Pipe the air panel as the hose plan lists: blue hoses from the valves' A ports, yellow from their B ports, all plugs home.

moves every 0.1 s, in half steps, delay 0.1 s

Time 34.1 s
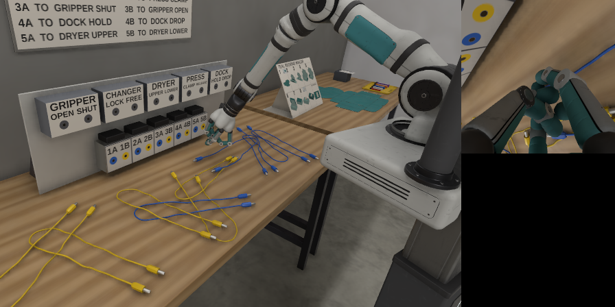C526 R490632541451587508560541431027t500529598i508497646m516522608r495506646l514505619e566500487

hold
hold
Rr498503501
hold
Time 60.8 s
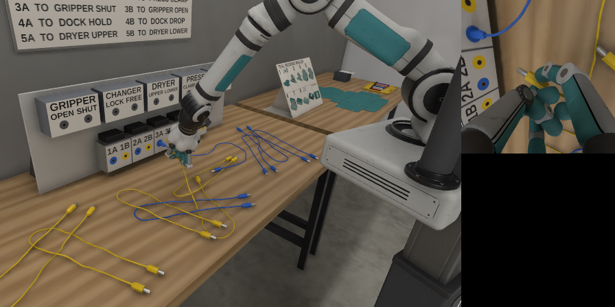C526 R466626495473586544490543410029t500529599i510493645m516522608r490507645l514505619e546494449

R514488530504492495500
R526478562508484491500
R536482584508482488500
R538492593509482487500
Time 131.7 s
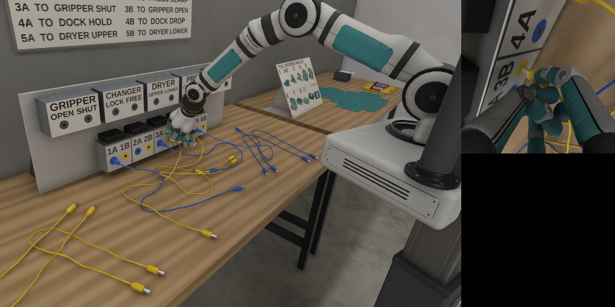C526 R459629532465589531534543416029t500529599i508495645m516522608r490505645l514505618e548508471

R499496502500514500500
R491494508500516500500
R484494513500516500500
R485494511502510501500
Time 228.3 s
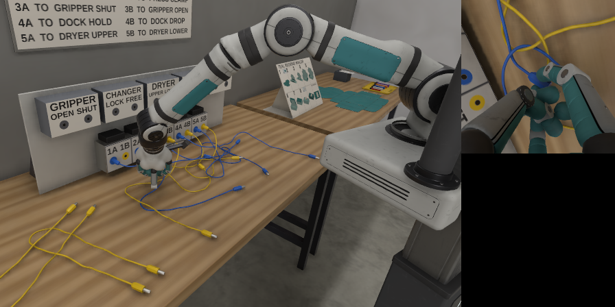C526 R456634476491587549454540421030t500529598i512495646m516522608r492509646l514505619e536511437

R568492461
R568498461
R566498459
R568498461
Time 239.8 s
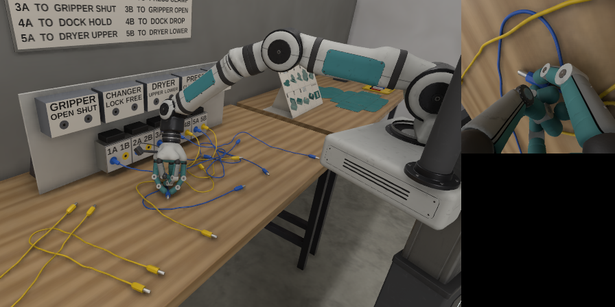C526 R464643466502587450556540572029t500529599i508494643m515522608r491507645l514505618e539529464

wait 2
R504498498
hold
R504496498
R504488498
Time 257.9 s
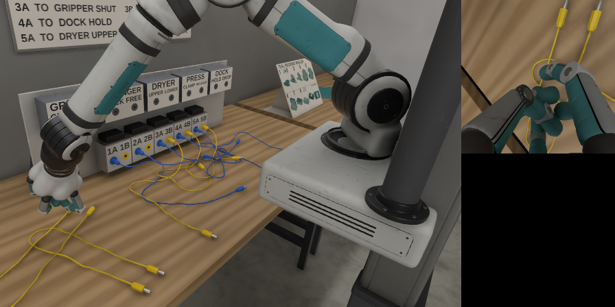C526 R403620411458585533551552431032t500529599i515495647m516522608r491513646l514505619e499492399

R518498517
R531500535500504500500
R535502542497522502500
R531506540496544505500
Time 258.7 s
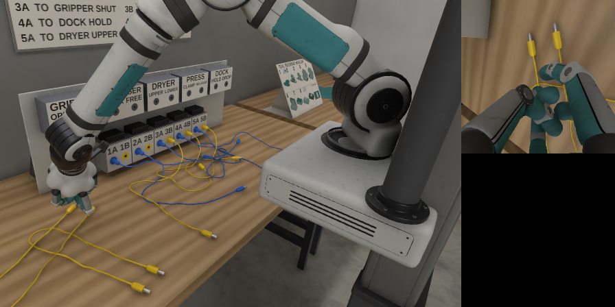C526 R412623423478585548494548413032t500529599i515495647m516522608r491513646l514505618e497495400

R508510509495572510500
R508514509495570510500
R507516508495568510500
R504520507496564509500
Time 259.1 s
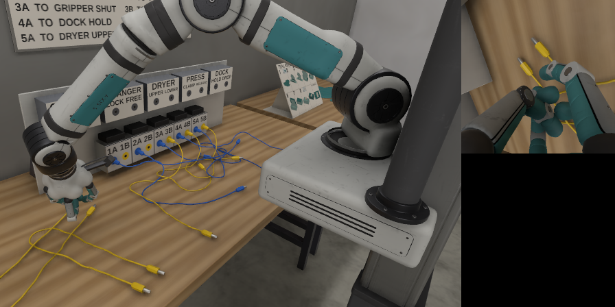C526 R414626425496586551451543424032t500529598i515495647m516522608r491513646l514505619e493504400

R503526505499544505500
R504530502499522503500
R503518501499508503500
hold
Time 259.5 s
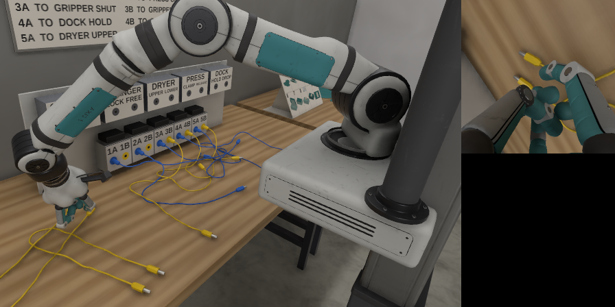C526 R414632425505586550434541437032t500528599i515495647m516522608r491513646l514505618e490512400

R503496501500500500500
hold
hold
R505508516500498500500
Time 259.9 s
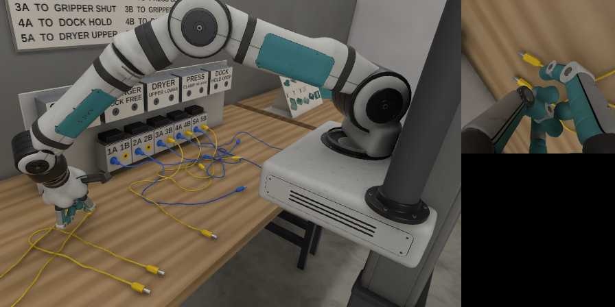C526 R414632425505586550434541437032t500529598i515495647m516522608r491513646l514505619e490512400

R506518529500496500500
R506526536500494500500
R506526536
R505526527498496501500
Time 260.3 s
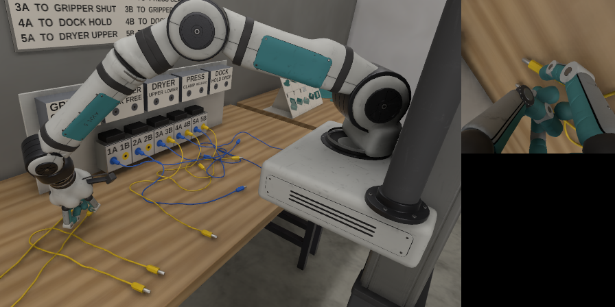C526 R415637432504586550436541435032t500529599i515495647m516522608r491513646l514505618e489515404

R503522517
R503520510
R503518505
R504510502
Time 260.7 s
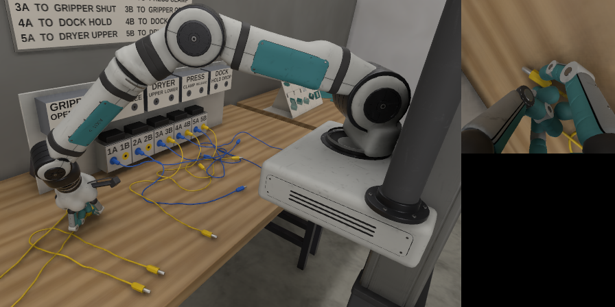C526 R415643435503587550437540434032t500529598i515495646m516522608r491512646l514505619e488518405

hold
R503500501r500502501
Ri502501501r499503502
Ri503502502r499504502
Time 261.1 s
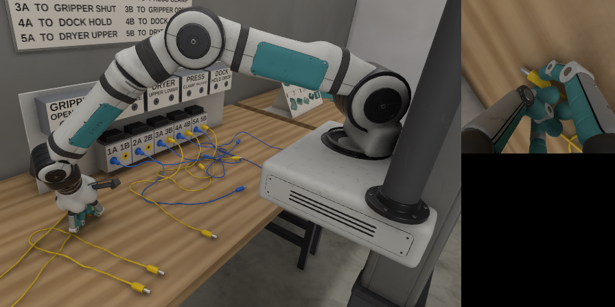C526 R415643435503587550437540434032t500529599i515495646m516522608r491512646l514505619e488519405

Ri504502502r499505503
Rr498506503
Ri488506496r509489495
Ri483507491r511486491
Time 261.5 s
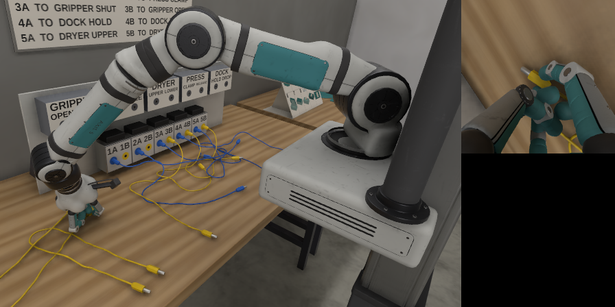C526 R415643435503587550437540434031t500529599i514495647m516522608r491512647l514505619e488519405

Ri485507491
Ri488507492r511490491
Ri489508492
hold
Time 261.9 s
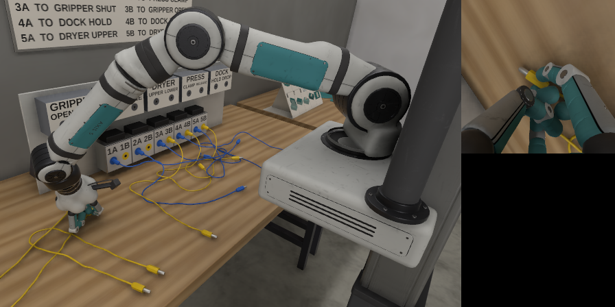C526 R415643435503587550437540434030t500529599i511495646m516522608r491509646l514505619e488519405

hold
hold
hold
hold
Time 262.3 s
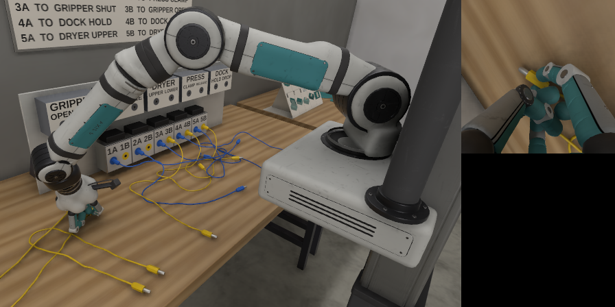C526 R415643435503587550437540434030t500528599i511494646m516522608r491509646l514505618e488519405

hold
hold
hold
R504500500
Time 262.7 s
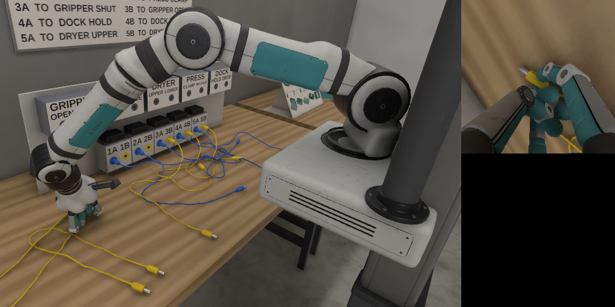C526 R415643435503587550437540434030t500529598i511494646m516522608r491509646l514505619e488519405

hold
hold
Ri494505498r507495497
Ri482508487r513485487
hold
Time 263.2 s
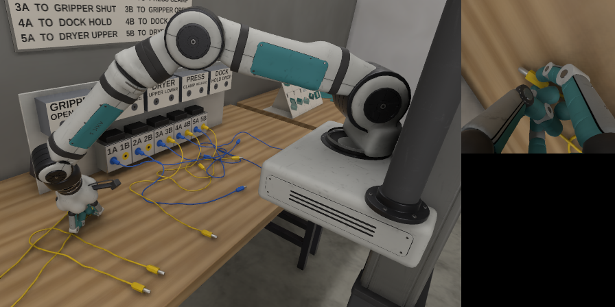C526 R415643435503587550437540434030t500528599i511494646m516522608r491509646l514505618e488519405

hold
Ri484510488r515487488
hold
hold
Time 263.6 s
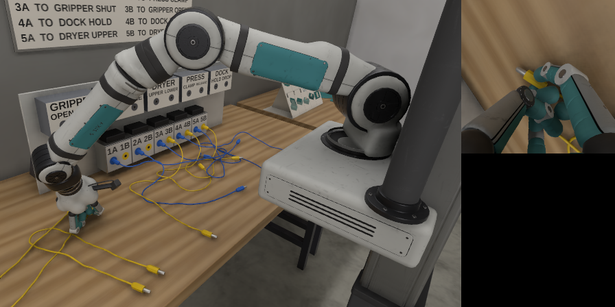C526 R415643435503587550437540434030t500529598i509493645m516522608r490507646l514505619e488519405

hold
hold
R503494501
hold
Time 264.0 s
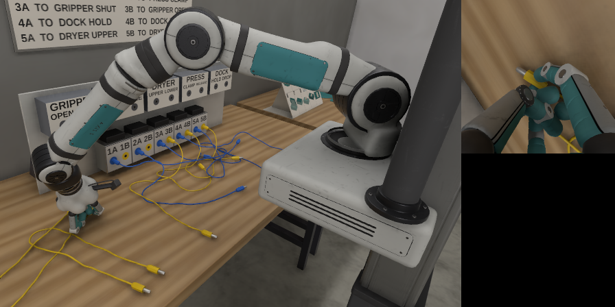C526 R415643435503587550437540434030t500529599i509493645m516522608r490507646l514505618e488518405

R503492501
R503488501
R502466499
R504444502503498501500
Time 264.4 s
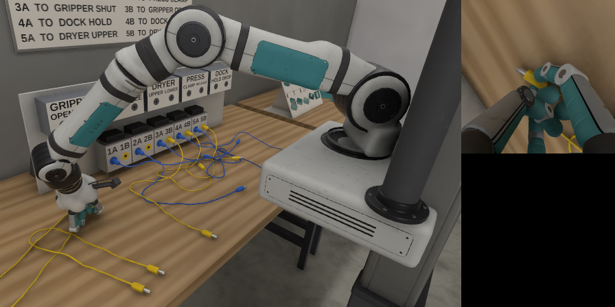C526 R415641435503587550437540434030t500529598i509493645m516522608r490507646l514505619e488516405

R510426513504484500500
R515426521506472499500
R512452516504480500500
hold
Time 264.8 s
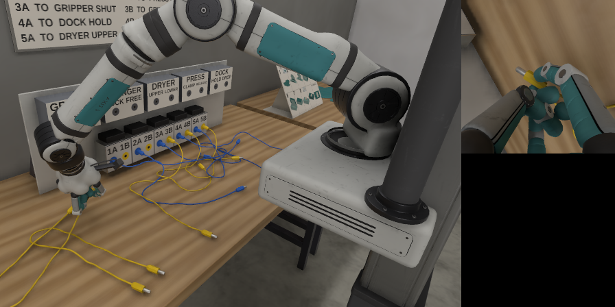C526 R416627438496585553446543427030t500529599i509493645m516522608r490507646l514505619e493502406

hold
hold
hold
hold
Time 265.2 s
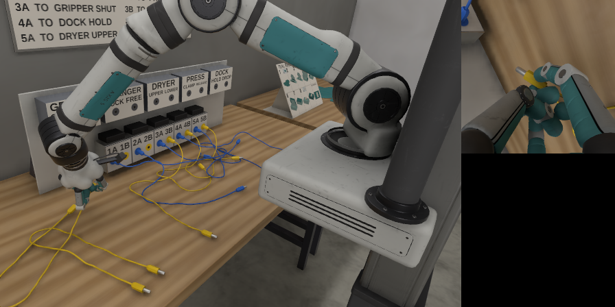C526 R417626438496585553447543427030t500529598i509493645m516522608r490507646l514505619e493502406

hold
hold
R518486529504480495500
R533478559507460491500
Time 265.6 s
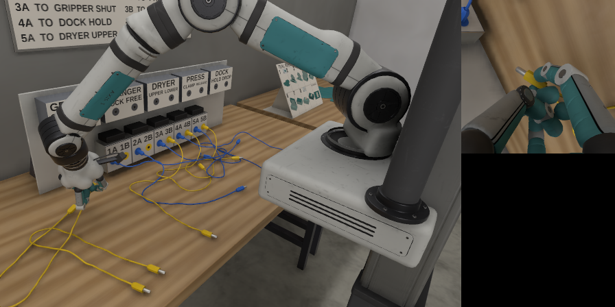C526 R417626438495585553449544426030t500529599i509493645m516522608r490507646l514505619e494500407

R547482582507452489500
R553492592508448486500
R554498594505448485500
R554500594502450485500
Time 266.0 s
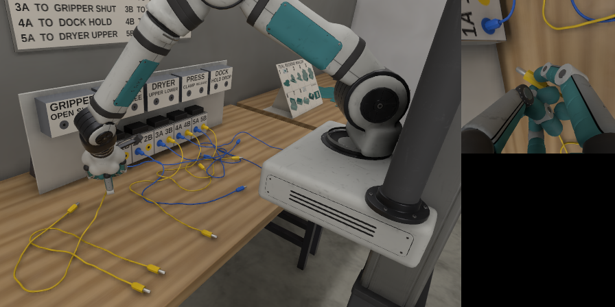C526 R426623457483583554484551416030t500529599i509493645m516522608r490507646l514505618e501490418

R555498595502456487500
R551500596501462490500
R529510595500466493500
R506522587500472496500
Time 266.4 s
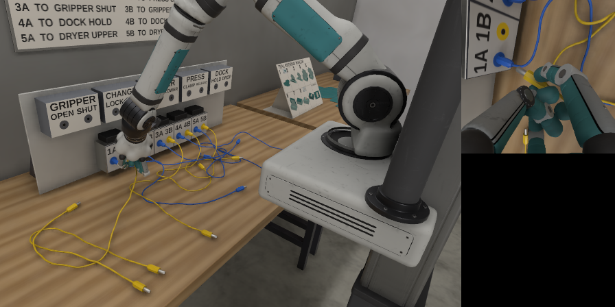C526 R436624478474584547517552416030t500529599i509493645m516522608r490507646l514505619e507487432

R489526563501484497500
R478522537
R484512516501500502500
hold
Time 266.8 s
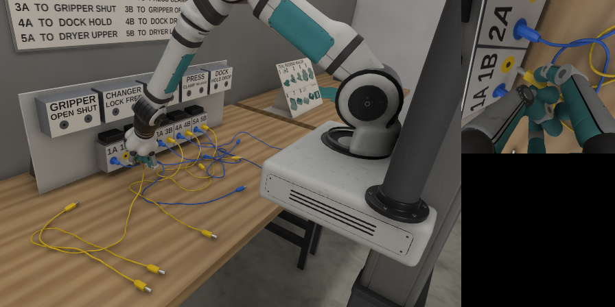C526 R433630490471585544527552419030t500528599i509493645m516522608r490507646l514505618e505493438

hold
hold
R498498501498498497500
R494498501494494494500
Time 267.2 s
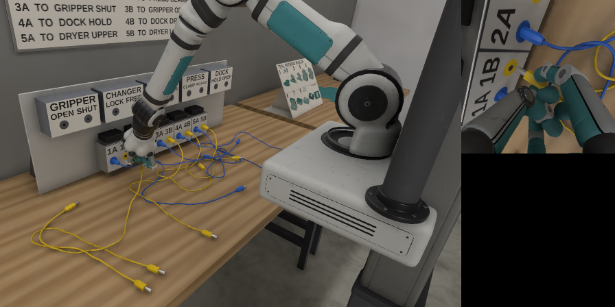C526 R433630490471585544527552419030t500529598i509493645m516522608r490507646l514505619e505493438

R494498501493494492500
R494498501496496493500
R497498502497496495500
R497498502495496496500
